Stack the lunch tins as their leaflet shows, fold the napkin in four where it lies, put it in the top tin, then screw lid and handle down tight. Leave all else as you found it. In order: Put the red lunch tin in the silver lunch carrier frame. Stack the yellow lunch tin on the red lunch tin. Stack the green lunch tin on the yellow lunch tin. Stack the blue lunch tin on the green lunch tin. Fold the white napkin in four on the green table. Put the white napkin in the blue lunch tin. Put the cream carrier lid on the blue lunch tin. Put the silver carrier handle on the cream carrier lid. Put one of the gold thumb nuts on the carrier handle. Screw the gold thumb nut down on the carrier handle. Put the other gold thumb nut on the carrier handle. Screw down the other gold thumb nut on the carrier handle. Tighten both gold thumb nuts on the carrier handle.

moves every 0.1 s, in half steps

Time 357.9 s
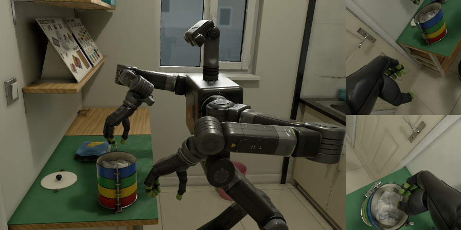C518 R453612504499600500416500446016t515531624i521562625m504562625r488563622l472565609e448566593 L501615426498600501593502462050t515485625i521421626m504420625r487421622l473418609e598573424

R503498525 B504510500
R504498521 B503509500
R504500517 B503507500
R502498514 B503506500
R500498514 B502505500
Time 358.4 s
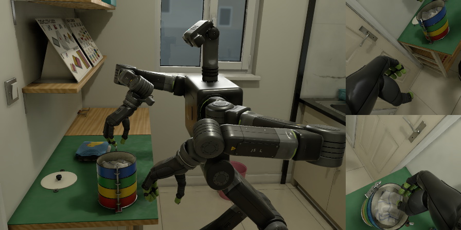C518 R453612504500600500416500446016t515531624i521562625m504562625r488563622l472565609e446565592 L500615421498600501593502462050t515485625i521421626m504420625r487421622l473418609e597573419

R499498512 B501504500
B501503500
R502500504
R500500502
hold
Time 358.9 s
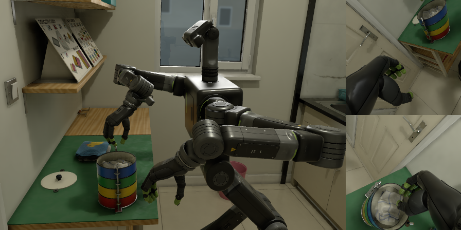C518 R453612503500600501416500446016t515531624i521562625m504562625r488563622l472565609e446565592 L499615420498600501593502462050t515485625i521421626m504420625r487421622l473418609e597573418

hold
hold
hold
R487500505t500495500i500505500m500505500r500505500l500505500
R473500511t500489500i500511500m500511500r500511500l500510500
R449500518500498500500t500484500i500515500m500515500r500511500l500513500
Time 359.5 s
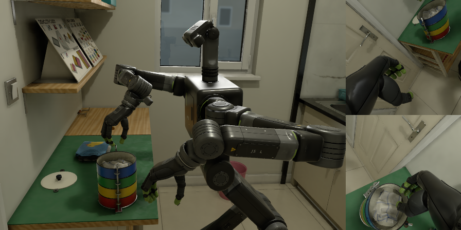C518 R451612504499600501416500446026t515527624i521567625m504567625r488568622l472570610e446566593 L499615420498600501593502462050t515485625i521421626m504420625r487421622l473418609e597573418

R430502526498496500500t500483500i500517500m500517500r500513500l500517500
R415506534498496500500t500488500r500513500
R407510539500496500500r500509500
R406522541500496500500e506520547
R412538542500496500500
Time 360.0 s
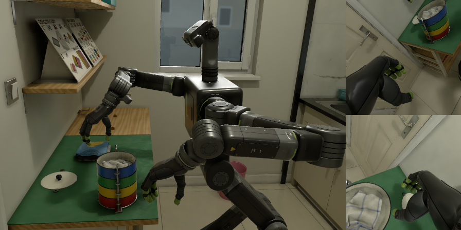C518 R432614511500600501418500443059t515510624i521584625m504584625r488584622l472587610e447571606 L499615420498600501593502462050t515485625i521421626m504420625r487421622l473418609e597573418

R426554541498494500500
R438564543498494500500
R446574544
R450578544500496502500e510538531
R449578540500494500500
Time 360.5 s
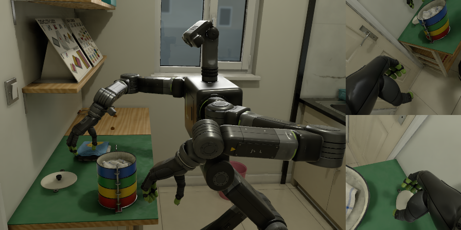C518 R415630522500600500420500440060t515510624i521584625m504584625r488584622l472587610e449581616 L499615420498600501593502462050t515485625i521421626m504420625r487421622l473418609e597573418

R443574535500494500500
R438568533500496500500
R432562532500496502500
R423554537498494502500
R421548539498494500500
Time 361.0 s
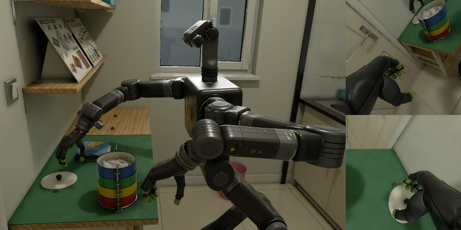C518 R398649531500600500424500435060t515510624i521584625m504584625r488584622l472587610e451590617 L499615420498600501593502462050t515485625i521421626m504420625r487421622l473418609e597573418

R423542537500496500500e496514483
R432534528500496502500
R449526520
R466518512
R483508506
